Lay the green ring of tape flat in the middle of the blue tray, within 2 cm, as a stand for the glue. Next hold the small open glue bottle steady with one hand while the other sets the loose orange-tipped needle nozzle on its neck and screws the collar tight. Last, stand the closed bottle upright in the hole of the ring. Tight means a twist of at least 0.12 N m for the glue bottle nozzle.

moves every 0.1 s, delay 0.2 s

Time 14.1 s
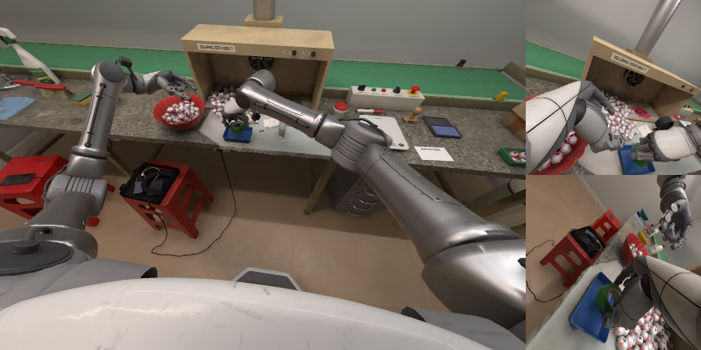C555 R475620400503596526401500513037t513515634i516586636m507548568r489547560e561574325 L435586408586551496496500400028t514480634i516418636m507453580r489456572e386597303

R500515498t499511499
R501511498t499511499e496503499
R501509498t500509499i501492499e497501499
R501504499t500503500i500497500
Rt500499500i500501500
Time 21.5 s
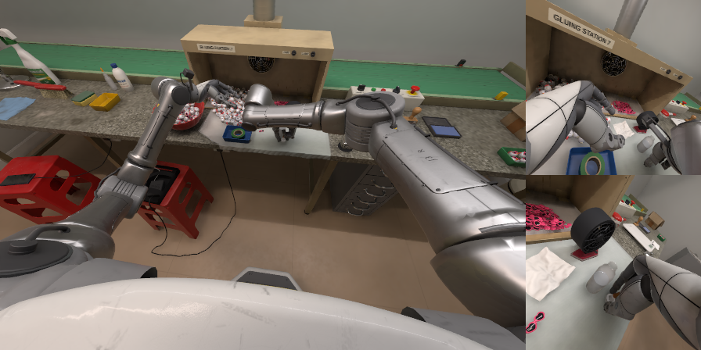C555 R524630395501600501598499522007t516535635i517569637m506547580r489543571e562559329 L476593408586551496496500400028t514480634i516418636m507453580r489456572e403608309

Rt501510497
Rt501509497i501490497m500500496r500500497
Rt501509497m500500497r500500497
Rt501509498m500500497r500500497
Rt501509498m500500497r500500497
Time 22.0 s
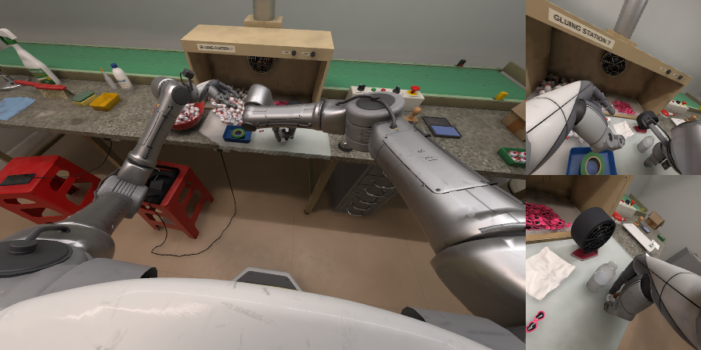C555 R524630395501600501598499522006t516535634i517567636m507547577r489543568e562559329 L476593408586551496496500400028t514480634i516418636m507453580r489456572e403608309

hold
Rt501509498m500500497r500501497
R501496498499500501500
R501485497t501509498m500500497r500501497
R501470498499501501500
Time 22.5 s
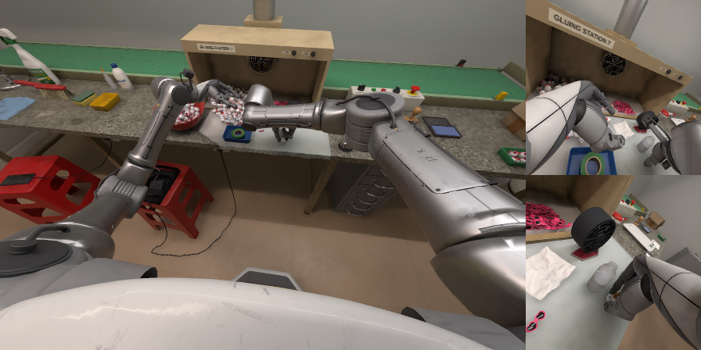C555 R524630395500600500597500522006t516535634i516567635m507547572r489544563e562559329 L476593408586551496496500400028t514480634i516418636m507453580r489456572e404608309

R501457498t501509497m500501497r500501498e504474502
R502452501500499500500e502462502
R501453505500496500500e499462501
R501464506500489500500t501509498m500501499r499502500
R501482504500479500500
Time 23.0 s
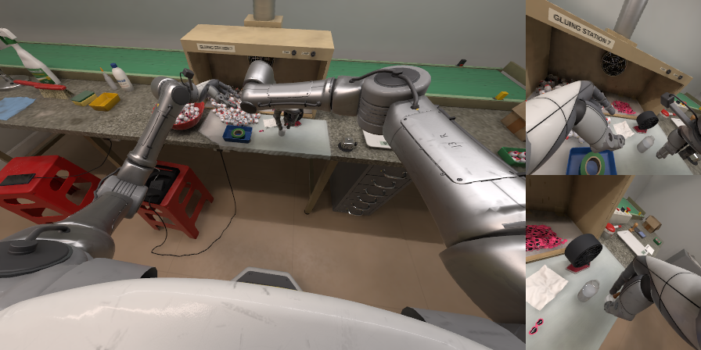C555 R524611395499600500597501523006t516535634i517567635m507548568r489545560e565547330 L476593407586551496496500400028t514480634i516418636m507453580r489456572e403608308

R502494502500472500500
R501497501500469501500
R500497501500469501500
R501497502500469501500
R501498502500469501500
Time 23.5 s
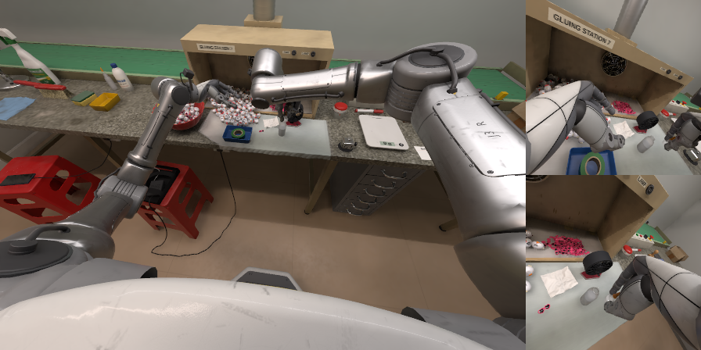C555 R524604397499600499578501563007t516535634i517567635m507549567r488547560e575538329 L476594407586551496496499400028t514480634i516418636m507453580r489456572e403608308

R501499502501469501500t501510497i501491498
R501499502501469501500
R501498503501469501500
R501498503500468502500
R501499503500468502500e522501492
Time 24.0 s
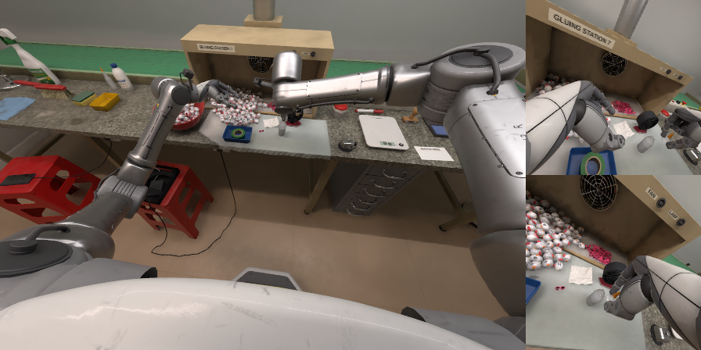C555 R524603399500600499531501595006t516536634i516567636m507549567r488547560e589537326 L476594407586551496496499400028t514480634i516418636m507453580r489456572e403608308

R501499503501469501500 L507502498
R501499503501469501500 L517509498
R501499503500469502500t501509497 L528516498
R501499504500469502500e506497497 L536520498
R501499504500469501500e499495500 L539522497
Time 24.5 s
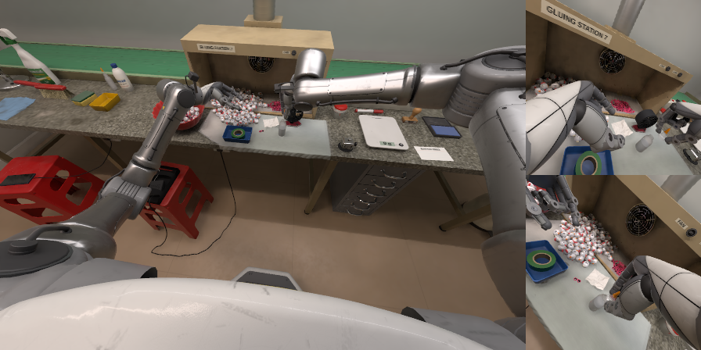C555 R524603401500600499473501596006t516536634i516567636m507549567r488547560e600537322 L480596407586551496496499400028t514480634i516418636m507453580r489456572e405609309

R501499504501469501500e496500502 L540523497
R501499504501470501500t500509498 L540524497501500500500
R501499505500470501500 L541523497
R500498504500471501500 L536521497
R499499502500475501500 L528516498
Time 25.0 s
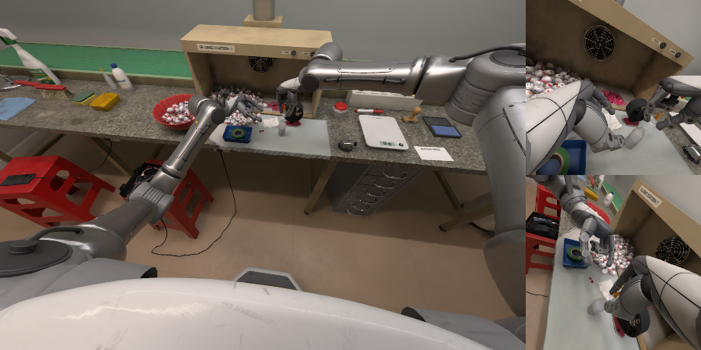C555 R524603404500600500425500566006t516536634i516567636m507549567r488547560e600536321 L501609407586552496495500400028t514480634i516418636m507453580r489456572e419616308

R500499501500482500500 L518510498
R500499499 L508503498
Rt500509497
hold
hold
